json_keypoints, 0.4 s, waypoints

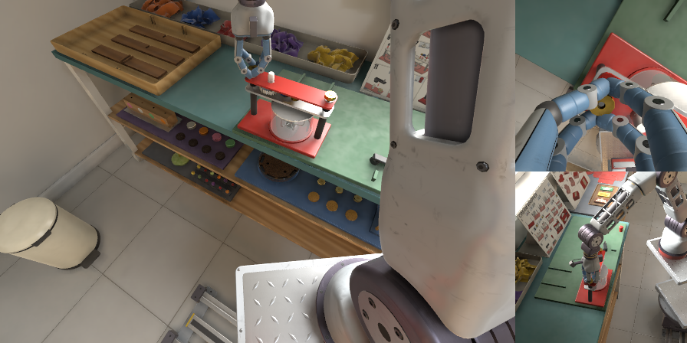R 855 148 181, 0 0 -100, -2 -100 0, 0, tips 20 2 144, 18 10 149, -18 0 143, -18 -8 148. Head -5 56. Camera 301 184 534, 55 -5 -83, -9 -100 0
{"arm": {"points": [854.5, 147.9, 301.3, 855.3, 158.0, 181.3, 854.8, 138.0, 181.3], "thumb": [19.9, 2.2, 143.7], "index": [18.4, 9.6, 148.7], "middle": [-18.4, -0.1, 143.5], "ring": [-18.4, -7.8, 148.1]}, "head": [-0.086, 0.986]}

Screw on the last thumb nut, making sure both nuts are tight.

{"arm": {"points": [854.0, 149.1, 301.3, 863.1, 154.0, 181.3, 846.9, 142.3, 181.3], "thumb": [18.7, 24.4, 128.3], "index": [18.4, -34.6, 116.6], "middle": [-18.4, -32.0, 119.9], "ring": [-18.4, 32.6, 118.5]}, "head": [-0.075, 0.986]}
